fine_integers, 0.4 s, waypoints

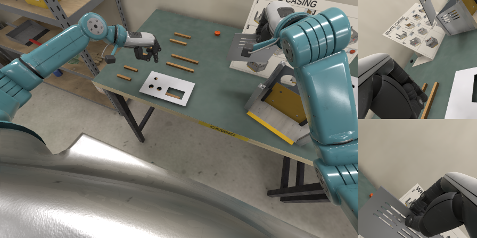R 582 -23 1124, 48 9 -87, 84 23 49, 0, tips 16 40 124, 22 51 126, 5 53 125. L 522 299 979, 22 -22 -95, -67 67 -31, 0, tips 21 -44 80, 18 -48 125, 6 -43 74. Base. Head 23 62. Camera 108 25 1406, 44 19 -88, 39 -92 0
58172,-2296,112372,16749,21785,5368,0,1635,4006,12384,2228,5149,12600,489,5264,12539,52192,29866,97936,-11404,27614,-4435,0,2062,-4382,8044,1756,-4775,12455,589,-4338,7432,0,0,0,4014,10757

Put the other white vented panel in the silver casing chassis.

55508,-18101,112601,11566,26632,4789,62,1826,5301,11898,2045,4104,12194,494,4697,12249,52173,29886,97916,-11408,27615,-4422,0,2058,-4393,8051,1767,-4826,12504,576,-4322,7444,-5,26,1,4011,10754
